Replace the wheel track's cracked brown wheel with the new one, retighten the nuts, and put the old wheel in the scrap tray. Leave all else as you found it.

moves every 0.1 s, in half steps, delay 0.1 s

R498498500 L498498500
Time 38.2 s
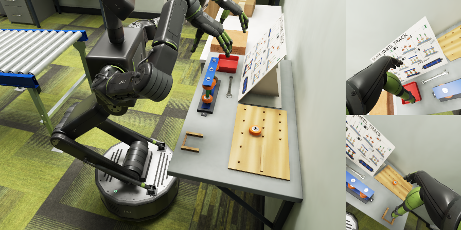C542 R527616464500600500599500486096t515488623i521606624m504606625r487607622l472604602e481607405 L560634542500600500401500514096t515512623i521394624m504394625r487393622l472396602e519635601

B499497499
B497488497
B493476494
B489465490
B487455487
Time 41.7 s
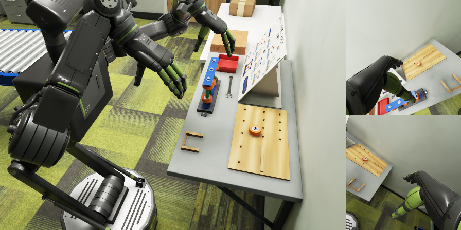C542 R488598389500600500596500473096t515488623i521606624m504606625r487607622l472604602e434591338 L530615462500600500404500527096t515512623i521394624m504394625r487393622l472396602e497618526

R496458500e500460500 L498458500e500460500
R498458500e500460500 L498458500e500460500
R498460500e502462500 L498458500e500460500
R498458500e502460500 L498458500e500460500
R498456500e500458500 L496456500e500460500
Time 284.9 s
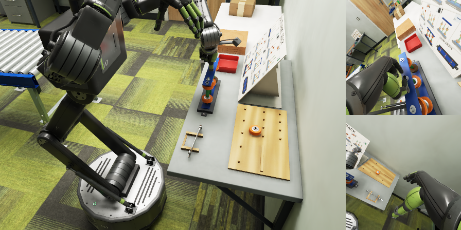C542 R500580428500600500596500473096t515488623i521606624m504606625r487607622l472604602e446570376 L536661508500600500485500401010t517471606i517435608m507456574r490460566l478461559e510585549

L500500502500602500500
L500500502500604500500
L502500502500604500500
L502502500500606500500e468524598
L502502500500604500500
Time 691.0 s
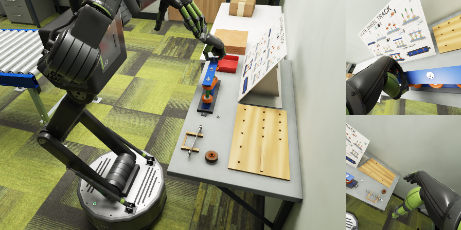C542 R500580428500600500596500473096t515488623i521606624m504606625r487607622l472604602e445570376 L541664526499600500400499492002t518466605i518442607m506456571r490460563l479460557e492594591

L500496498498584498500i501507497m500500497r500500497l500500498
L500498500498576500500m500500497r500500497l500500498
L500498500498572500500t500492497i501507497m500500497l500500498e479502515
L500498500498570500500m500500497r500499497l500499498
L502498500498568500500
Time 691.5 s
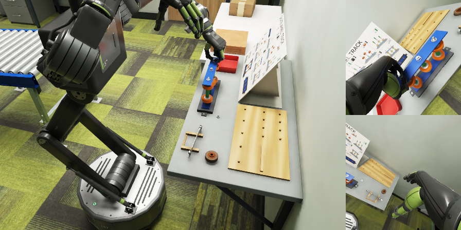C542 R500580428500600500596500473096t515488623i521606624m504606625r487607622l472604602e445570376 L541664525500600501423500564000t518465606i519444607m506456566r491460559l479460553e481599602

L502498500500568502500t500494497m500499497l500499498
L502498498500570502500i501505498r499499499
L504498499498572502500t499495498i501504498l500499499
L504498499498574502500t499495498r499498499
L502498498500588502500t499495498
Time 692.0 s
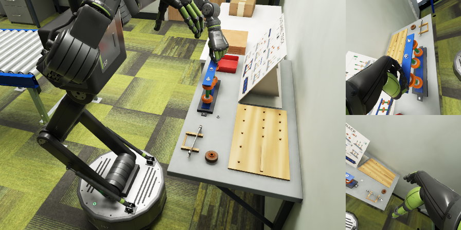C542 R500580428500600500596500473096t515488623i521606624m504606625r487607622l472604602e445570376 L541664525500600501478499598001t519466606i519444607m506455563r490458556l478459551e485600600

L501498496500604502500t498496498i500503499
L501498494498612502500e571506425
L499498494498614502500
L499498494500616502500e566498405
L497498491502618502500
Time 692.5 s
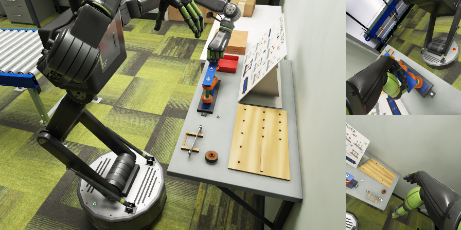C542 R500580429500600500596500473096t515488623i521606624m504606625r487607622l472604602e446570376 L541664525501600499570499572001t519466606i519444607m506455563r490457556l478458551e500603585

L497496491502618502500
L495496491502618502500e536496419
L493498493502618500500e525486433
L493496493502612500500e516486450
L493496493502572502500t499499499i500501499e509492469
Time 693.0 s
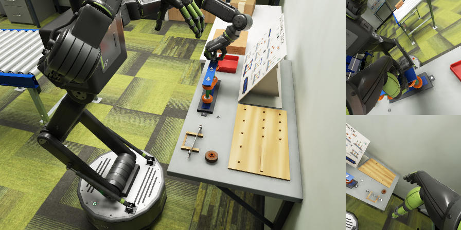C542 R500580429500600500596500473096t515488623i521606624m504606625r487607622l472604602e445570376 L541664526501600499596499471001t519466606i519444607m506455563r490457556l478458551e510601565

L493498493502528502500t500501500i500499500
L493498493502506500500t500503501i500497500
Lt499505501i499495500
Lt498507500i499492500m500501505r500501502l500500502
Lt498506499m500502507r500502506l500501503
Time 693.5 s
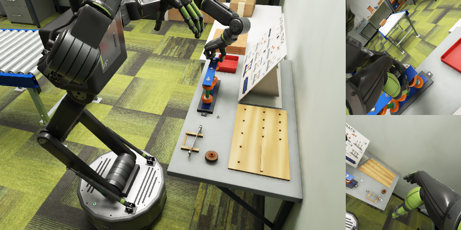C542 R500580428500600500596500473096t515488623i521606624m504606625r487607622l472604602e445570376 L540664525500600500587500451008t519470607i518439607m506455563r490457556l478458551e511600561

Lt499501499m500501508r500501504l501503504
L498498500500494500500t500498500i500499500m500500506r500501503l501502505
L498498498500456500500t500497500i500501500m500500504r500502503l500500503
L498498498500410500500i500501500m500500503r500502503l500500503
L500498500500388500500r500501503e487510542
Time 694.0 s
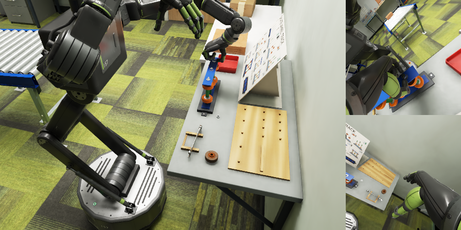C542 R500580428500600500596500473096t515488623i521606624m504606625r487607622l472604602e445570376 L540664524500600500596500472011t518472606i518435608m506457573r490460562l478460557e511601562

L502498500500384500500l501501502
L502496500498384500500e466502573
L500496500498384500500r500499501
L500496500498382500500r500499501
L500496500498382500500r500499501e437494585
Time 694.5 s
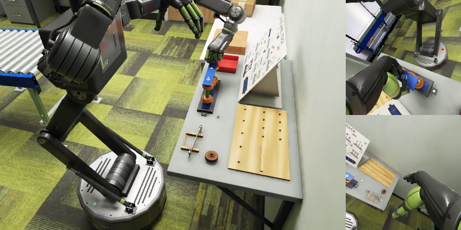C542 R500580428500600500596500473096t515488623i521606624m504606625r487607622l472604602e445570376 L541664524500600501570499571010t518471606i518435608m506457574r490460565l479461559e504602579

L500496502498384498500
L500496502498388498500
L500496502498400500500
L500496500498416500500e455490537
L498496498498426498500
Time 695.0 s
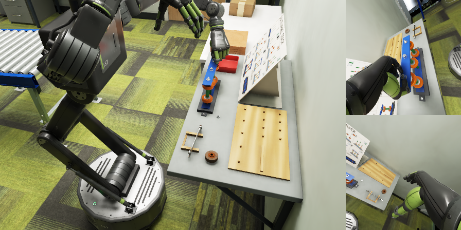C542 R500580429500600500596500473096t515488623i521606624m504606625r487607622l472604602e445570376 L542664525500600500478500598010t518471606i518435608m506457574r490460566l479461559e487602598

L498496498500428498500
L496498499500430500500e481506515
L496498501500432500500e493520507
L496500501500430500500e499522504
L498498502500424500500
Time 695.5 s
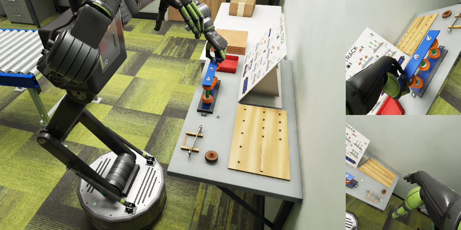C542 R500580428500600500596500473096t515488623i521606624m504606625r487607622l472604602e445570376 L541664525500600501423499564010t518471606i518435608m506457574r490460566l479461559e481602603

L500496502500420500500
L500494500500414498500
L496498499500402498500
L496498499500392500500
L494498499502386500500
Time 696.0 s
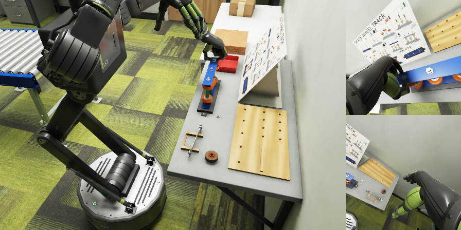C542 R500580428500600500596500473096t515488623i521606624m504606625r487607622l472604602e445570376 L541664526500600499401500488010t518471606i518435608m506457574r490460566l479461559e489602597

L494498499502382500500e574488405
L494498497502382502500e565486401
L492498497502384502500e550466405
L492498497502382502500e538454407
L494496499502396502500e524462425
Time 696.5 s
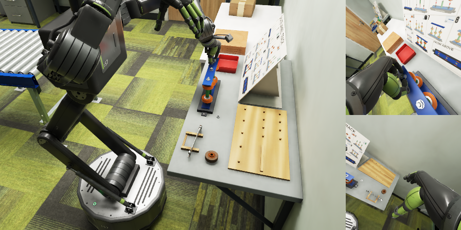C542 R500580428500600500596500473096t515488623i521606624m504606625r487607622l472604602e445570376 L540664526501600499464499407010t518471606i518435608m506457574r490460566l479461559e506598574

L496496499502440502500
L498496500
hold
L498498500500500500500
L498498500
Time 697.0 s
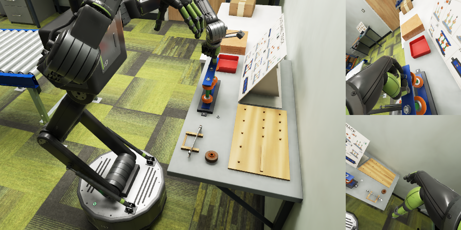C542 R500580428500600500596500473096t515488623i521606624m504606625r487607622l472604602e445570376 L540664526500600500501500400010t518471606i518435608m506457574r490460566l479461559e509593564

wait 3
L498498502
hold
L498498502
hold
hold
Lt500498500i500502500
L498498500500508500500t500495500i501505500
L498498500500548500500
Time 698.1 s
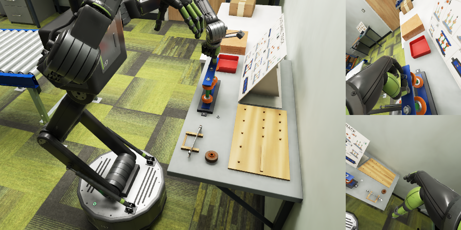C542 R500580428500600500596500473096t515488623i521606624m504606625r487607622l472604602e445570376 L540664526500600500501500400010t518471606i518435608m506457574r490460566l479461559e509593564

L500496502500592500500i501505500e479484543
L499496504500612500500i500504500
L500498502500616500500t500502500i499500500e456492580
L502500500498616500500t500500498i500502498m500500499r500500499
L500500498498616500500t500496498i501505497m500500497r500500497l500500498
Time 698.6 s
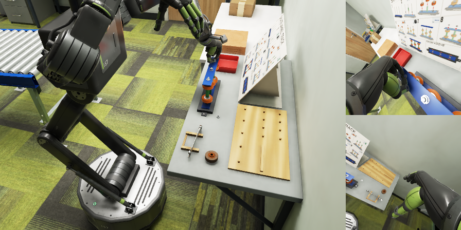C542 R500580428500600500596500473096t515488623i521606624m504606625r487607622l472604602e445570376 L541664526499600500430500429003t518467606i518441608m506457574r490460566l479461559e502591577

L500498498500612500500t500494497i501507496l501500497
L500498500500606498500i501506497m500500497r500500497
L500498500498596498500t500493498i501507498m500500497r500500497l501499497
L500496498498586500500m500500497
L500498498498578500500m500500497r500500497l500500498
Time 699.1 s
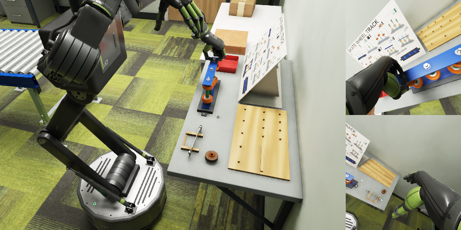C542 R500580428500600500596500473096t515488623i521606624m504606625r487607622l472604602e445570376 L541664526500600501402500522001t518466605i519442607m506457570r490460562l479461556e485598599

L500498498498574500500t500493497i501507497m500500497r500499497l500500498
L500498498498570500500m500500497l500500498
L500498498500568500500
L500498498500570500500m500500497r500499498l500499498
L498498498500572500500
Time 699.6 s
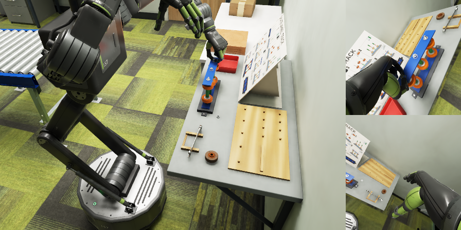C542 R500580428500600500596500473096t515488623i521606624m504606625r487607622l472604602e445570376 L541664525500600500438500578001t518466606i518443608m507457565r490459558l479460553e481601603

L498498498500574500500
L498498498500578500500m500498499r499499499l500499499
L497500495500592500500
L497500495500608500500e565504438
L497500495500616500500
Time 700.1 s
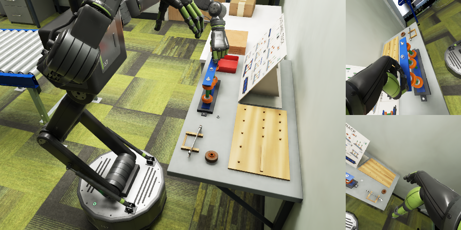C542 R500580428500600500596500473096t515488623i521606624m504606625r487607622l472604602e445570376 L541664525501600500506500600002t518466606i518443608m507455563r490458556l478459551e490603596

L495500495502618500500e571500410
L494500497502618500500
L494498497502618500500e556498406
L492498499504618501500
L492498499504618501500e533490422
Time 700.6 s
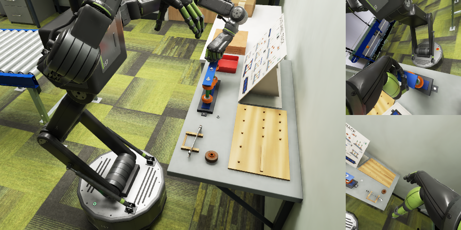C542 R500580428500600500596500473096t515488623i521606624m504606625r487607622l472604602e445570376 L541664524501600498591500542002t518466606i519443607m507455563r490458556l478458551e506603575

L492500499504620501500e523488437
L494498501504608499500t500495497i501504498r500499500e516488454
L494498501504566501500t500499499i500501499r500499500
Lt500501500i500499500r500501500
Lt499504501i499497500r500501500
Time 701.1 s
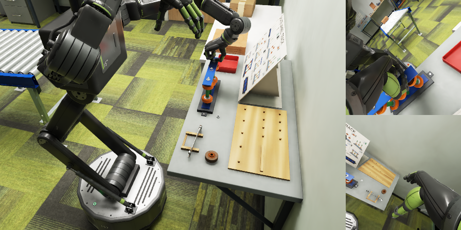C542 R500580428500600500596500473096t515488623i521606624m504606625r487607622l472604602e445570376 L540664525500600498588499453002t519466606i519443607m507455563r490457556l478458551e511601562

Lt499506501i499494500m500500501l500500501
L496498499t499507501i499493500m500501505r500501502l500501501
Lt499502499m500501506r500501506l501502505
Lm500500506l501501504
L500498500500490498500t500498499m500500506
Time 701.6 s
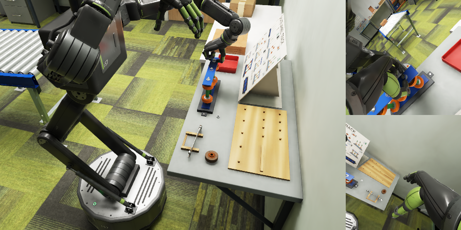C542 R500580428500600500596500473096t515488623i521606624m504606625r487607622l472604602e445570376 L540664525499600499587500451013t518474607i518435607m507456567r490459559l478460553e511601561

L500498500500448498500m500501505r500500502l501501503
L500498500500406500500r500500502e491512529
L500498500500386500500r500500502l500501503
L500498500500384500500m500500501r500500502l500500502e476508561
L500498502500382500500r500500502
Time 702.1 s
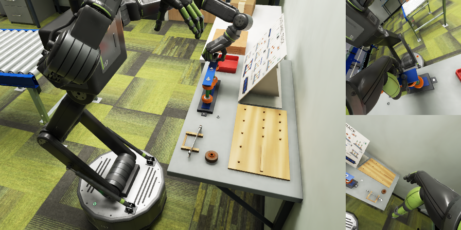C542 R500580428500600500596500473096t515488623i521606624m504606625r487607622l472604602e445570376 L540665524500600500600500507011t518472606i517434608m507457573r490459564l479461558e509603568

L502496500498382500500e454500584
L502494500498382500500
L502494502498384498500
L500496502500386498500e430498580
L500496502498390498500
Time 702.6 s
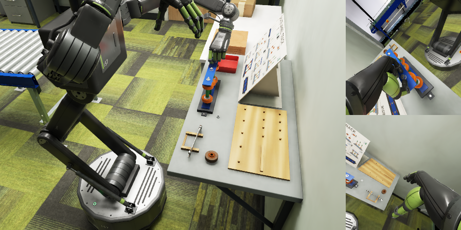C542 R500580428500600500596500473096t515488623i521606624m504606625r487607622l472604602e445570376 L541665525500600501539499592011t518472606i517434608m507457574r490459566l479461559e496604589

L498498500498404498500e446490548
L498498500498418500500
L498496500498426500500
L498496500498430498500
L496498499500432498500
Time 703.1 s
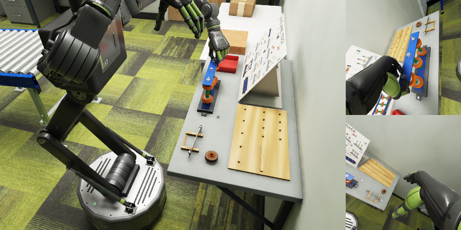C542 R500580428500600500596500473096t515488623i521606624m504606625r487607622l472604602e445570376 L542665525499600500456499590011t518472606i517434608m507457574r490459566l479461559e483602601

L496498499500430500500e495516505
L498496500500428500500
L498496502500424500500
L498496500500420498500
L496498501500412500500
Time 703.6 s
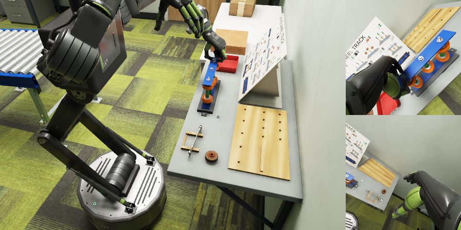C542 R500580429500600500596500473096t515488623i521606624m504606625r487607622l472604602e445570376 L541664526499600500410500544011t518472606i517434608m507457574r490459566l479461559e482603602

L496496499500400500500
L496498499502390500500e575480425
L496498499502386500500
L494498499502382500500
L492498497502382502500e562492405
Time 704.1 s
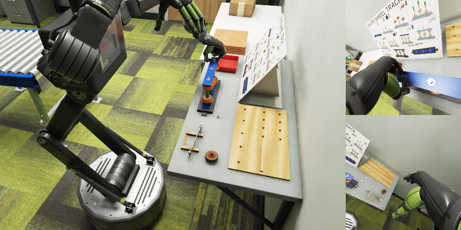C542 R500580428500600500596500473096t515488623i521606624m504606625r487607622l472604602e445570376 L541664526500600499412500453011t518472606i517434608m507457574r490459566l479461559e497600587

L492498497504382503500e550468403
L494498497504382503500e536446405
L494496497502404502500e522458429
L496494497500450500500
hold
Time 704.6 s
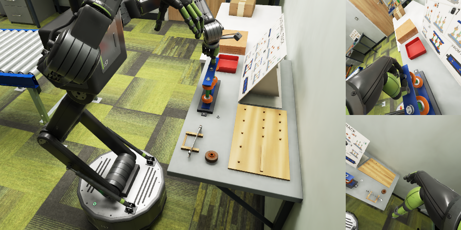C542 R500580428500600500596500473096t515488623i521606624m504606625r487607622l472604602e445570376 L540665525500600500495500400011t518472606i517434608m507457574r490459566l479461559e509593565

L498498502500498502500
hold
hold
Lt500495500i501505500
L498498500500508500500
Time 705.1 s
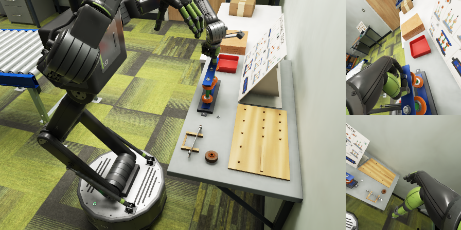C542 R500580428500600500596500473096t515488623i521606624m504606625r487607622l472604602e445570376 L540664526500600500501500400011t518472606i517434608m507457574r490459566l479461559e509593564

L500498502500548500500
L501498506500592498500i500505500e476482547
L499498506500614498500t500499500
L499498504500616500500t500502499i500501499
L500498502500616500500t500498498i501502498m500500498r500500499l500500499
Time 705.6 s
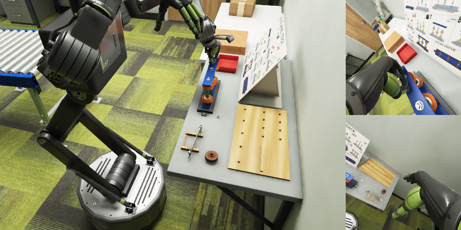C542 R500580428500600500596500473096t515488623i521606624m504606625r487607622l472604602e445570376 L541665526500600500447500415004t518468607i518441608m507457574r490459566l479461559e505590572

L502498500500616500500t500495497i501505497m500500497r500500497l501500497
L502498498500614500500i501505497m500500497
L500496498498608500500t500493497i501507497m500500497r500500497l501499497
L500496498498596498500t500493498m500500497r500500497l501499497
L500498498498584498500m500500497
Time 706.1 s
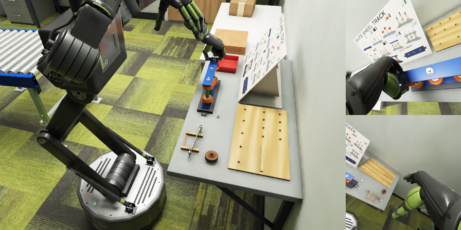C542 R500580429500600500596500473096t515488623i521606624m504606625r487607622l472604602e445570376 L541665526499600501400499504002t518466605i519442606m507457571r490459563l479461556e488596596

L500498498498576500500i501507497m500500497r500500497l500500498
L498498498498574500500m500500497l500500498
L498498498498570500500m500500497r500499497
L499498496500568500500
L499498496500570500500t501493497m500499498r500499498l500499499
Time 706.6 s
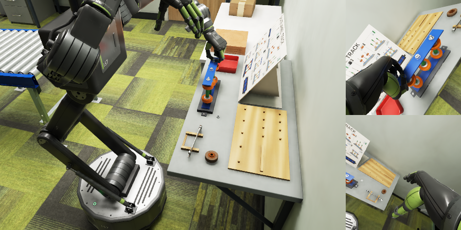C542 R500580428500600500596500473096t515488623i521606624m504606625r487607622l472604602e445570376 L542665526500600500428500569001t517466606i519443607m507456566r490459558l479460553e481601603

L497498495500574498500
L497498495500576498500
L497498495500580500500m500499499r499499499l500499499
L495498495500594500500e552500454
L495498495500606500500
